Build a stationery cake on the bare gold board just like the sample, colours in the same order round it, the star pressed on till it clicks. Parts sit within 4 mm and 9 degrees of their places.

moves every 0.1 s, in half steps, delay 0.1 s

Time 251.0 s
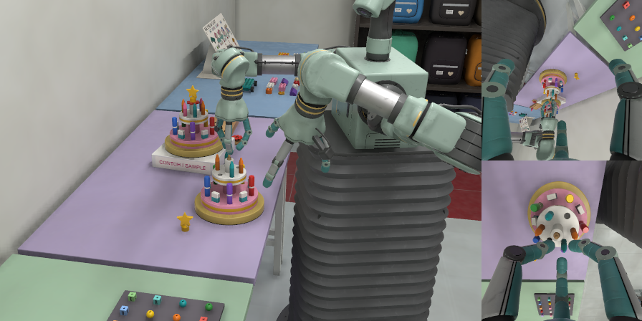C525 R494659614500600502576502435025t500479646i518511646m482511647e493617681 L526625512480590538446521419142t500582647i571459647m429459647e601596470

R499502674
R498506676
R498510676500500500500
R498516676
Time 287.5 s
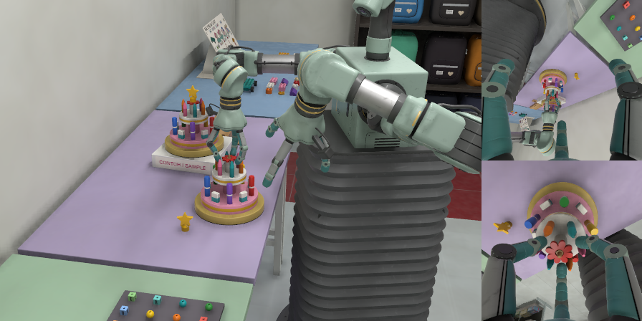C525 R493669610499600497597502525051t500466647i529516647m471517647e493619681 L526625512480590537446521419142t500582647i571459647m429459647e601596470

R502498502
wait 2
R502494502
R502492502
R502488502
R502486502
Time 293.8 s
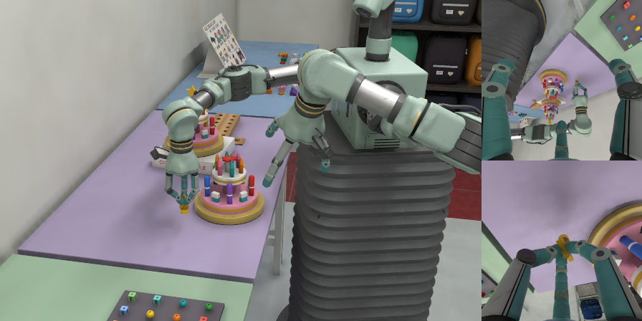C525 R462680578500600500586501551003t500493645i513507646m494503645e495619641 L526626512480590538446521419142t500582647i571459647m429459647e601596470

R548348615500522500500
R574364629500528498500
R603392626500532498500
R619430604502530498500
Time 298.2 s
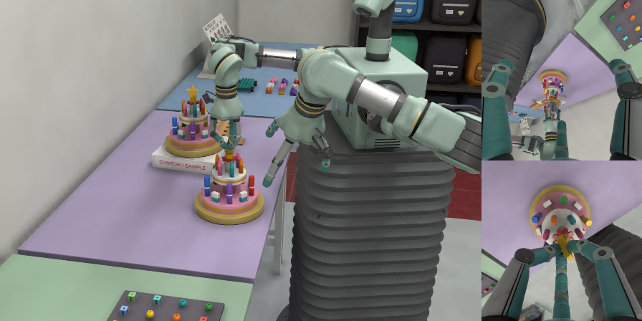C525 R491658607503600506597496522011t500489646i517509647m491504646e492609673 L526625512480590537446521419142t500582647i571459647m429459647e601596470

Rt500488501m489507501
Rt500491501i505503500m491506501
Ri499499500
R503494505i497498500
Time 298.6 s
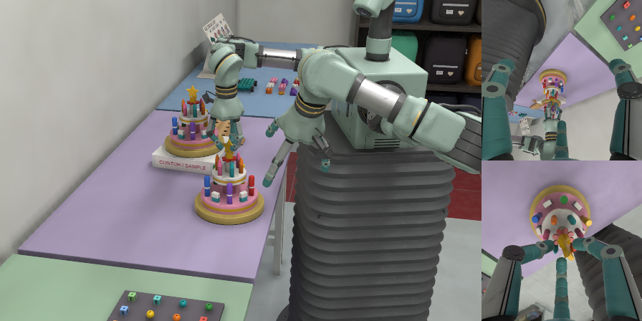C525 R491658607503600506597496522033t500477646i523514646m480511646e492609674 L526625512480590537446521419142t500582647i571459647m429459647e601596470

R503484505t500499500
R509466508
R525432518498500502500
R548400532495500503500
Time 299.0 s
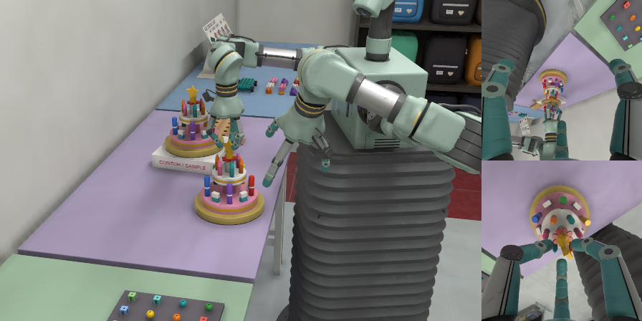C525 R492655608503600506597496522032t500476646i521512646m480512646e492606674 L526625512480590537446521419142t500582647i571459647m429459647e601596470

R569378548493500505500
R582378556491500505500
R569406548
R547438534496500501500
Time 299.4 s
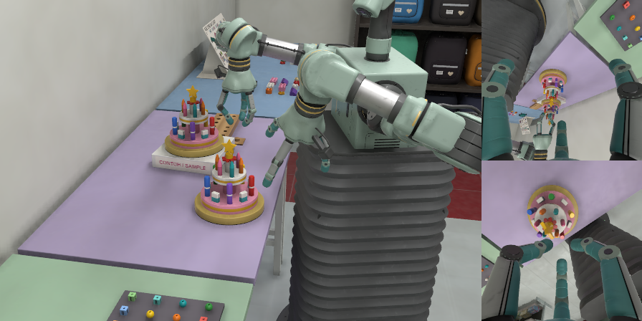C525 R503636615499600501597500522032t500476646i521512646m480512646e496594682 L526625512480590537446521419142t500582647i571459647m429459647e601596470

R524468516
hold
hold
hold
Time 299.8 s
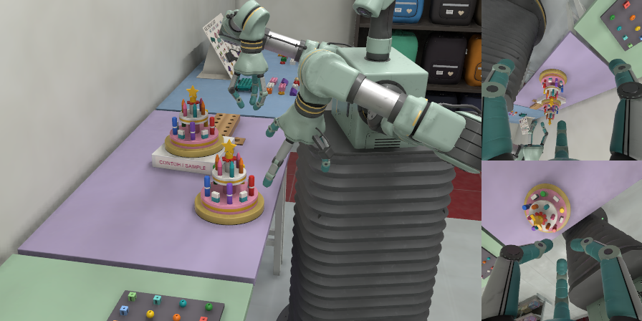C525 R507631617499600500597501522032t500476646i521512646m480512646e497592683 L526625512480590538446521419142t500582647i571459647m429459647e601596470

hold
hold
hold
hold
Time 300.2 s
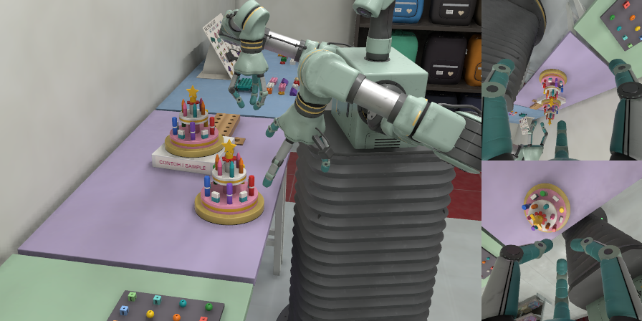C525 R507631617499600500597501522032t500476646i521512646m480512646e497592683 L526625512480590537446521419142t500582647i571459647m429459647e601596470

hold
hold
hold
hold
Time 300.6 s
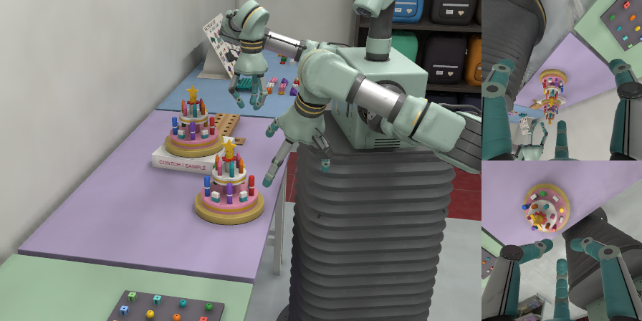C525 R507631617499600500597500522032t500476646i521512646m480512646e497592683 L526625512480590537446521419142t500582647i571459647m429459647e601596470

hold
hold
hold
hold
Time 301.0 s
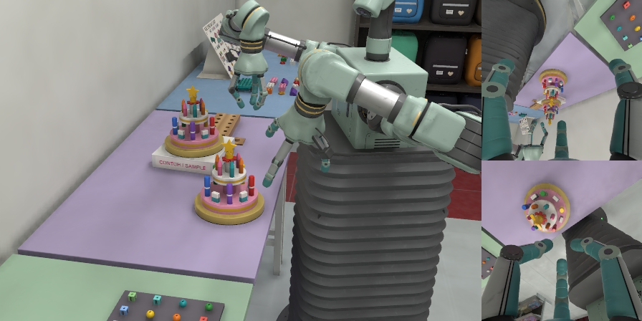C525 R507631617499600500597500522032t500476646i521512646m480512646e497592683 L526625512480590537446521419142t500582647i571459647m429459647e601596470

done
